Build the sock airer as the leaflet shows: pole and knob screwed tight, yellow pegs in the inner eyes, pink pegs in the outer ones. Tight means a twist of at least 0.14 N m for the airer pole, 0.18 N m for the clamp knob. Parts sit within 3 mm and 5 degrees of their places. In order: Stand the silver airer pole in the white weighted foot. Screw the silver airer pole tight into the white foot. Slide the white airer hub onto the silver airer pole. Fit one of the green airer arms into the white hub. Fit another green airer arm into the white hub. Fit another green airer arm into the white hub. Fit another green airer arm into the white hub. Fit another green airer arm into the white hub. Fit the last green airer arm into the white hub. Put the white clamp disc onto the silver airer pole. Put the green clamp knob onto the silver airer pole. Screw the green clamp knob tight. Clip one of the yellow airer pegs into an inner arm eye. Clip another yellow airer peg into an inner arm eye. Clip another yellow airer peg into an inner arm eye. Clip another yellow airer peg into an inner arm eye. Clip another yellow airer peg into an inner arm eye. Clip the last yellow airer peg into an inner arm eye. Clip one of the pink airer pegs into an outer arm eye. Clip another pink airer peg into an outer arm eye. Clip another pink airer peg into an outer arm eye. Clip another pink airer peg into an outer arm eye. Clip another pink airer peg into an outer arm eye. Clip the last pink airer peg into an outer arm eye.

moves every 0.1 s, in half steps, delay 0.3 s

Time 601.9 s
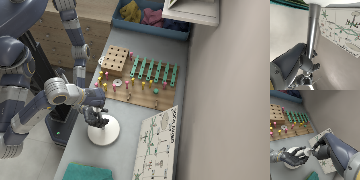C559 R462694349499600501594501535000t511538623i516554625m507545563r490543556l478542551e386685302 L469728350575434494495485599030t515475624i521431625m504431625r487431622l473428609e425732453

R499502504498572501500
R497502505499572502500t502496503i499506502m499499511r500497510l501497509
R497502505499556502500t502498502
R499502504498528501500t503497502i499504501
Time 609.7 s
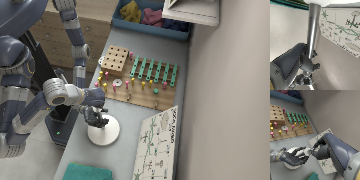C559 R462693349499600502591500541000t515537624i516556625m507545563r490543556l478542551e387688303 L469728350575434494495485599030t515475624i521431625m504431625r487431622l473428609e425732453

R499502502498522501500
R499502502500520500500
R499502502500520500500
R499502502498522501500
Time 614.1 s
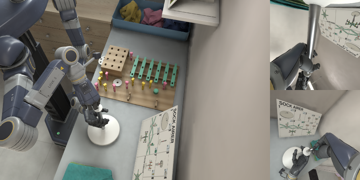C559 R461693349500600500560500420000t513541624i516554626m506544574r490541566l479539559e411654302 L469728350575434494495485599030t515475624i521431625m504431625r487431622l473428609e425732453

R499500504m500500497r500500498l501500498
Rt502506497i500491496
Rt502498500i499499499m500500501r500500501l500500501
R499502504t501489502i498508501m500500504r500500502
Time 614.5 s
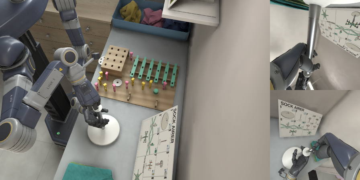C559 R461693348500600500560500420000t514545622i518551625m506544571r490541563l479539557e410655301 L469728350575434494495485599030t515475624i521431625m504431625r487431622l473428609e425732453

Rt501487503i498510501m500499504
Rt501489502i498511501m500500503r500500502l500500502
Rt501493501i499505500r500500502
Rt500498500l500500502
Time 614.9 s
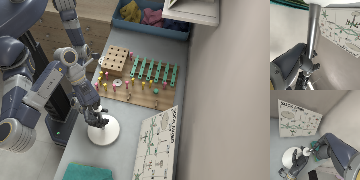C559 R461693348500600500560500420000t514539623i517555625m506544572r490540564l479539557e409655301 L469728350575434494495485599030t515475624i521431625m504431625r487431622l473428609e425732453

hold
hold
Rt500501500
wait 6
R499502502500494500500
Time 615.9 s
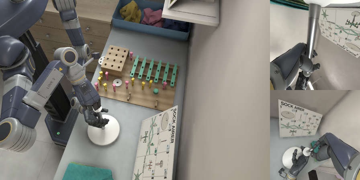C559 R461693348500600500560500420006t515532625i515562625m506544574r490541566l479539560e409655301 L469728350575434494495485599030t515475624i521431625m504431625r487431622l473428609e425732453

R499502504500476500500
R499502504500458500500
R499502504500448500500
R499502504501446498500
R497502505501448498500
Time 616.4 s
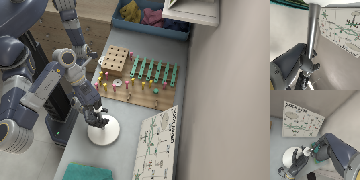C559 R461693349500600500570500428006t515532625i515562625m506544574r490540566l479539560e407656301 L469728350575434494495485599030t515475624i521431625m504431625r487431622l473428609e425732453

R497502505500448500500
R499502504500448500500
R501502502502448499500
R501502502502448499500
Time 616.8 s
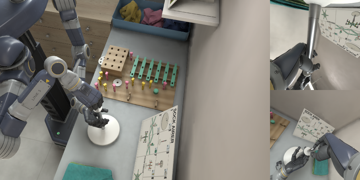C559 R461693349500600501592500461006t515532625i515562625m506544574r490541566l479539560e393665298 L469728350575434493495485599030t515475624i521431625m504431625r487431622l473428609e425732453

R499502502499448498500
R499502502499448498500
R501504502502448499500
R501504502502448499500
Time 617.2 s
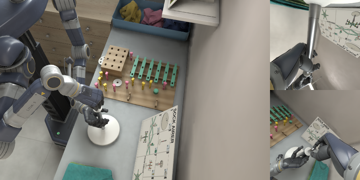C559 R461693350500600502600500500006t515532625i515562625m506544574r490540566l479539560e384675299 L469728350575434493495485599030t515475624i521431625m504431625r487431622l473428609e425732453

R499502502500446500500
R499502502500446500500
R500502500500448500500
R500502500500448500500
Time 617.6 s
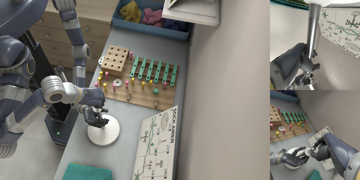C559 R461693350500600503592499539006t515532625i515562625m506544574r490541566l479539560e382682301 L469728350575434494495485599030t515475624i521431625m504431625r487431622l473428609e425732453

R499502502500448500500
R499502502499448498500
R499502502499448498500
R499504502500452500500
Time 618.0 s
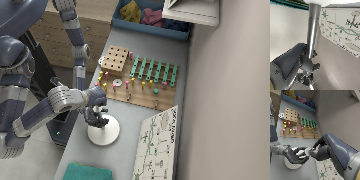C559 R461693349499600503570499572006t515532625i515562625m506544574r490540566l479539560e387685302 L469728350575434494495485599030t515475624i521431625m504431625r487431622l473428609e425732453

R499502502501472502500
hold
R499502502500500500500
hold
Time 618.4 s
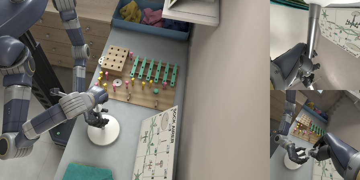C559 R461693349498600502540499592006t515532625i515562625m506544574r490540566l479539560e395686303 L469728350575434494495485599030t515475624i521431625m504431625r487431622l473428609e425732453

hold
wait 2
Rt500506500i500496501
hold
Rt500506500i501494500
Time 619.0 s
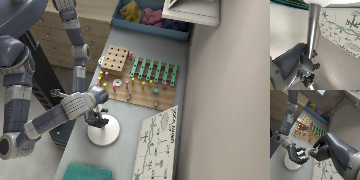C559 R461693350498600503539498592006t515532625i515562625m506544574r490540566l479539560e396685303 L469728350575434494495485599030t515475624i521431625m504431625r487431622l473428609e425732453

Rt500506499i501492499
Rt500502499i501495499
R498502501t501507497i502490496m500500499r500500499l500500499
Rt501513495i502485494m500500497r500500497l501500497
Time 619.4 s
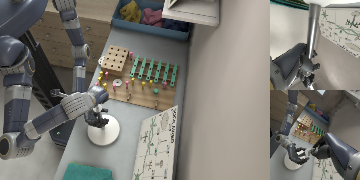C559 R461693350498600503539498592000t515537625i516558626m506544574r490541566l479539560e396685303 L469728350575434494495485599030t515475624i521431625m504431625r487431622l473428609e425732453

Rt502515495i503483494
Rt501514495i503484494m500500497r500500497l501500497
Rm500500497r500500497l500500497
Rt501512496i502486495m500500497
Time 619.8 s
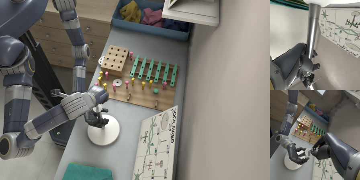C559 R461693350498600503539498592000t515538624i516557626m506544572r490541564l479539558e396685303 L469728350575434494495485599030t515475624i521431625m504431625r487431622l473428609e425732453

R499502502t501510497i501488496m500500497r500500497l500500498
Rt501512496i502486495m500500497l500501498
Rt501510496i501487495m500500497r500501497l500501498
Rt501506498i501492497m500500497
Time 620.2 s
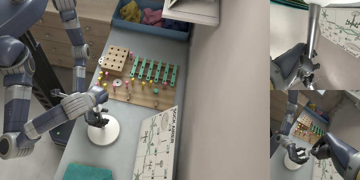C559 R461693350498600503539498592000t515538624i517557626m506544569r490540561l479539555e396685303 L469728350575434494495485599030t515475624i521431625m504431625r487431622l473428609e425732453

Rl500501499
Rt501507498i502491497r499501499
Ri501492497r499501500
hold
Rm500500501l500500501
hold
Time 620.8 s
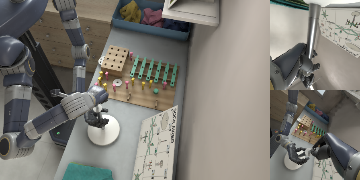C559 R461693350498600503539498592000t515537624i516557626m506544564r490542557l478541552e396685303 L469728350575434494495485599030t515475624i521431625m504431625r487431622l473428609e425732453

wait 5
R498502501500506500500
R498502501500534500500
R499502502498562499500
R499502502498574499500i502491497
R498502501498576501500t502509498i502490497m500500499l501500499
